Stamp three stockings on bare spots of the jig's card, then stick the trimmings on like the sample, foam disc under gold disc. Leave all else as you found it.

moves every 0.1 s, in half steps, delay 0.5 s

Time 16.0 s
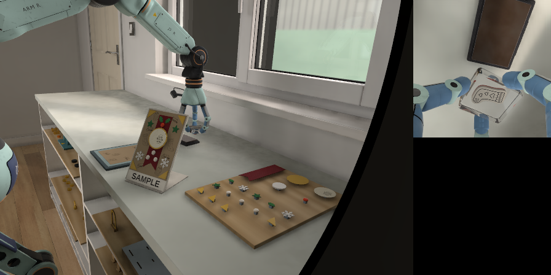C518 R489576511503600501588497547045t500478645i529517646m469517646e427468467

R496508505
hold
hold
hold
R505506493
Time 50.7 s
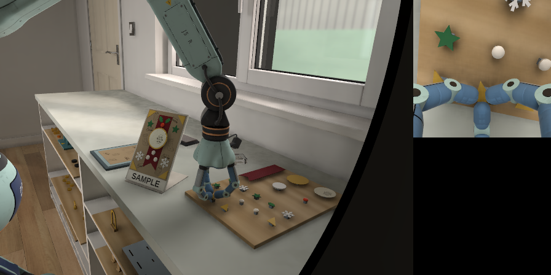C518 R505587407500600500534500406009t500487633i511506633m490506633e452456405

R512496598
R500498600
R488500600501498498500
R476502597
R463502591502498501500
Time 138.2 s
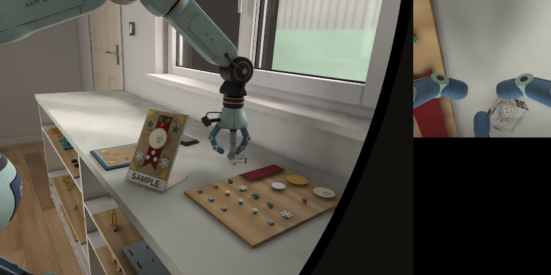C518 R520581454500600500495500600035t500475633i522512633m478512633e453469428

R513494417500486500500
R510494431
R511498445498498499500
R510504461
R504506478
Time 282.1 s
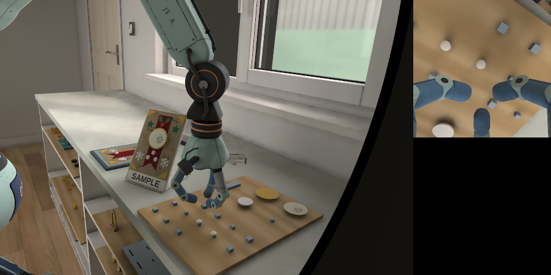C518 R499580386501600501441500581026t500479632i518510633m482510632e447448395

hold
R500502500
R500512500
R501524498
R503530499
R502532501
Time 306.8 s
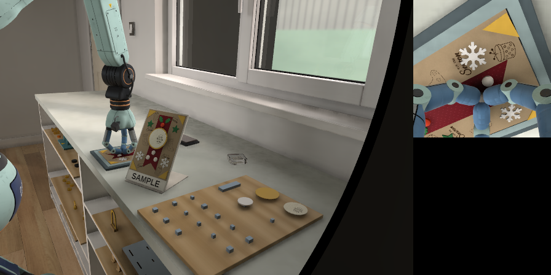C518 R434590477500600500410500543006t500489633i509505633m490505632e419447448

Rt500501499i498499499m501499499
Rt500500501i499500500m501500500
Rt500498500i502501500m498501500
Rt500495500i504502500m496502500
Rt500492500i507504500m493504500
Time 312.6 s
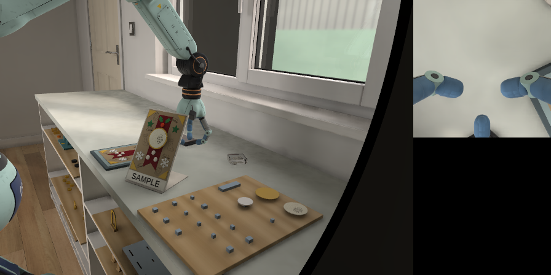C518 R491580477499600500410499544044t500470632i526515632m474515632e440459439

R544504407501524498500
R538504405500524500500
R535502404498522499500
R529498402498520499500
R526496399500520500500
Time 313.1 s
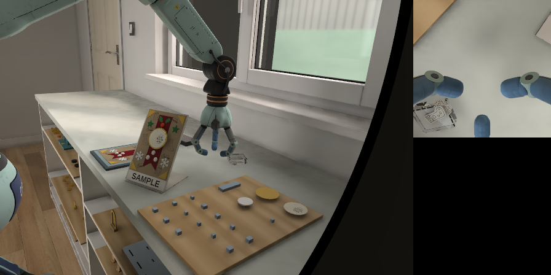C518 R509580454500600500418500558044t500470632i526515632m474515632e448461427

R524496404500516500500
R522500410498514499500
R516502427
R510502442
R505502462500500500500
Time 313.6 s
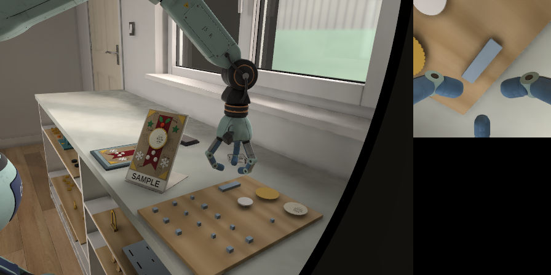C518 R519581428500600500432500574044t500470632i526515632m474515632e454462414

R504504476
hold
hold
hold
R500512500
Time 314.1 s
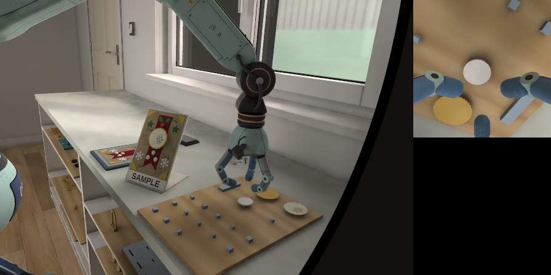C518 R524580406500600500440500580044t500470632i526515632m474515632e457463403

R500526500
R499532502
R499534504
R499526504
R499516502
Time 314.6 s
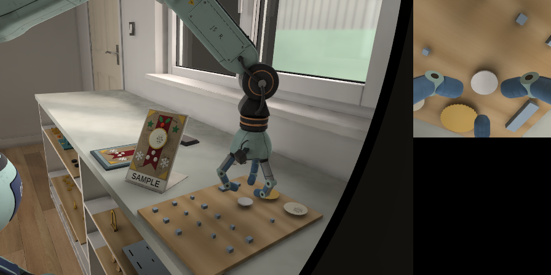C518 R525581402500600500440500580044t500470632i526515632m474515632e457464402

hold
R500502500
hold
hold
Rt500506500i496498500m504498500
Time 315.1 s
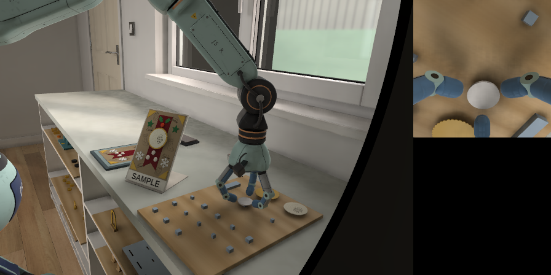C518 R525589403500600500440500580044t500470632i526515632m474515632e459468402

hold
Ri496498500m504498500
Rt500503500i496498500m504497500
Rt500503500i496498500m504497500
Ri496498500m504497500
Rt500503500i501500500m500501500
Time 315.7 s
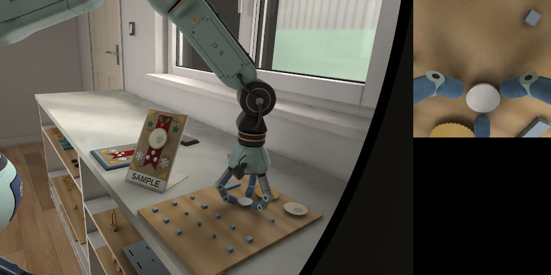C518 R525590403500600500440500580040t500473632i524514632m475514632e460469402

Rt500499499i498499498m502499498
Rt500500499i497498498m503498498
Rt500500499i496497498m504497498
Ri496498499m504498499
hold
hold
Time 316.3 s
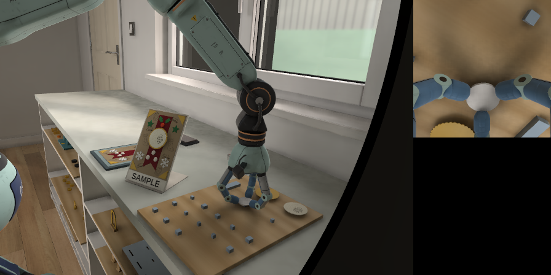C518 R525589403500600500440500580031t500478633i521512633m479512633e460469402

hold
R501500498
hold
R501500498
R501498498
hold
R499496497
R498494499
R499484502
R499474508
R493470536
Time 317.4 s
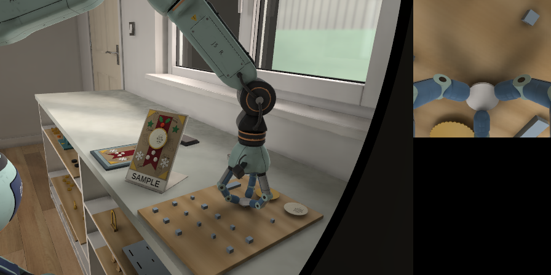C518 R525589403500600500440500580030t500477632i520511633m480511633e459469402

R486470567
R481478587
R483488596
R483498600
R483502600
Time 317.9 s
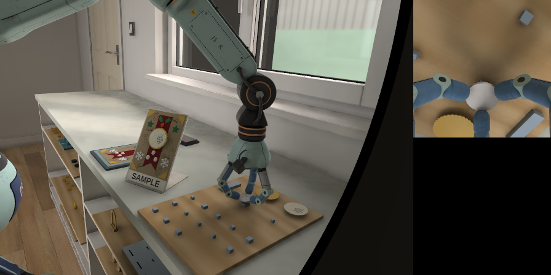C518 R524585403500600500440500580030t500477632i520511633m480511633e458466402

R479502601
R475500599
R470500600
R465502602
R462502601
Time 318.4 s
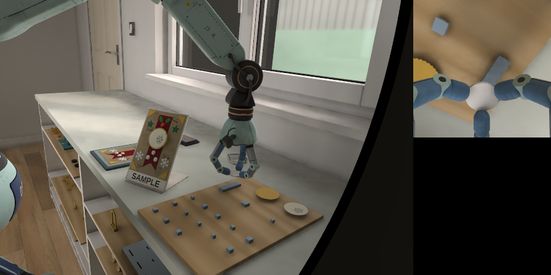C518 R520581426500600500440500580030t500477632i520511633m480511633e454463414

R455504601
R448502596m503498498
R443500588
R437500575500502500500
R429502566
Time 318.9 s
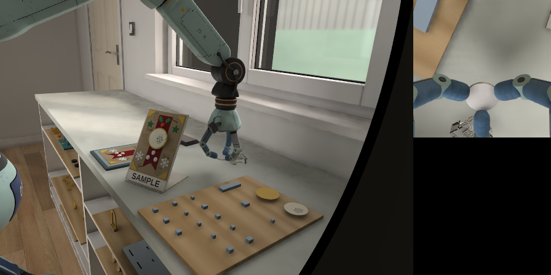C518 R513581454500600500440500580030t500477632i520511633m480511633e450464427

R420502556
R414502544
R404498529502502501500
R401494515
R400496500
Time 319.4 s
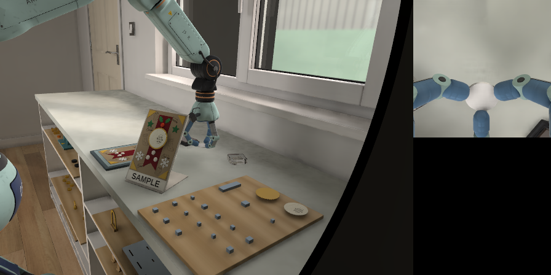C518 R498582479501600499441501581030t500477632i520511633m480511633e443464440

R402502490
R402502482499502502500
R411502476
R423508477
R442516479
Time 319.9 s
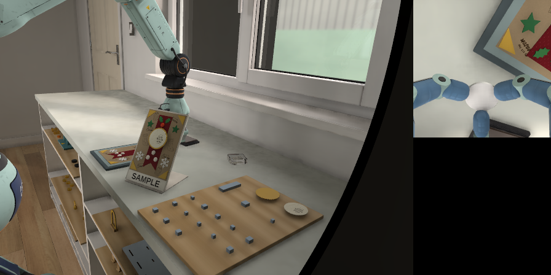C518 R473581490501600500442501581030t500477632i520511633m480511632e431456446

R462528486
R484532496
R494528500
R498520499
hold
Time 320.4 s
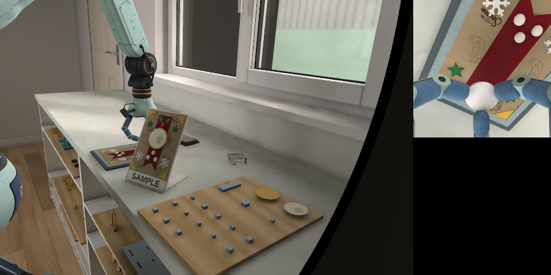C518 R448582485501600500442500582030t500477632i520511633m480511632e421447446

R500502500
Ri498498499m503499499
hold
hold
R500502500
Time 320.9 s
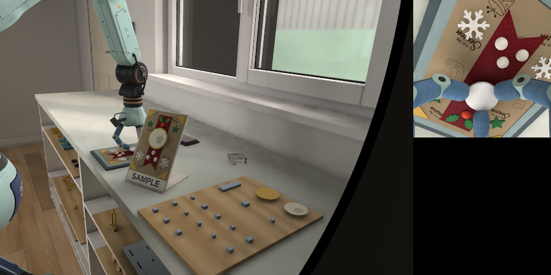C518 R442589483500600500442500582030t500477632i520511633m480511632e421450449

R500504500
R501506498
R503506499
R502504501
R499502502
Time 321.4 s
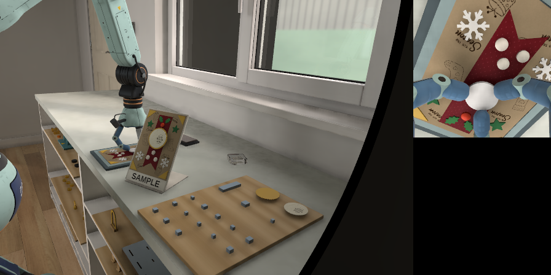C518 R442590483500600500442500582030t500477632i520510633m480511633e421450449

hold
hold
Ri498499499m501499499
Rt500501500i500500501m500501500
Rt500498500i502501500m498501500
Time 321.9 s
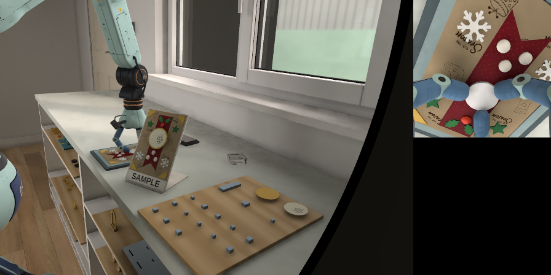C518 R443591483500600500442500582030t500476632i520510633m480511633e422451450

Rt500495500i504502500m496502500
Rm496502500
Rt500497500i503503500m497502500
hold
Rm499501500
hold
R500498500
R500494500
R500490500
R500490500
hold
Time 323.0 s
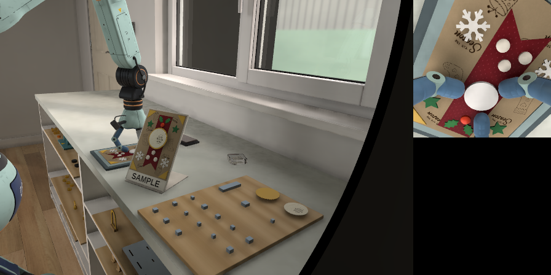C518 R443591483500600500442500582040t500471632i524513633m476513633e422451450

hold
hold
Rt500506500i495498500m504498500
hold
Rm504498500
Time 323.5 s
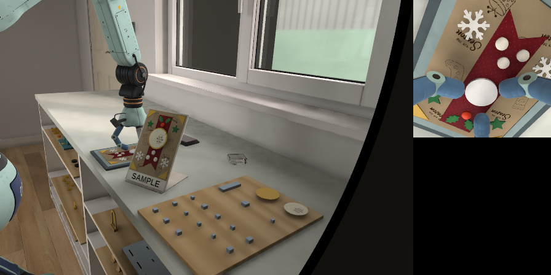C518 R443589483500600500442500582041t500471632i524514633m476514633e421450449

Rt500503500i496497500m504498500
Rt500502500i496498500m504498500
Rt500503500i497498500
Rt500499500i499500500m501500500
Rt500501499i496498498m503498498
Rt500502500i499500500m501499500
Rt500502500i497498499m503498499
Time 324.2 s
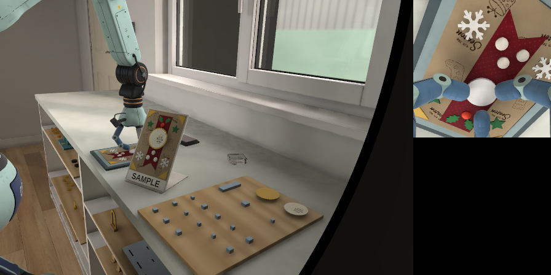C518 R443589483500600500442500582030t500477632i520511633m480511633e421449449

R500502500t500504499i496497498m505497498
R502506501t500501501i501500501m500500501
R502510501m498501501
R501512498t500499501
R501510498
R501512498i502501501
